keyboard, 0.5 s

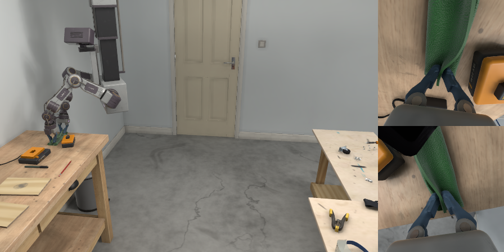R -877 892 1967, -6 94 -35, -99 0 15, 3. L -893 892 1830, 0 100 0, 99 0 -15, 2. Base. Camera 1080, 0 40 92, 100 1 0

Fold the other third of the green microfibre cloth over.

R> z9 L> z15
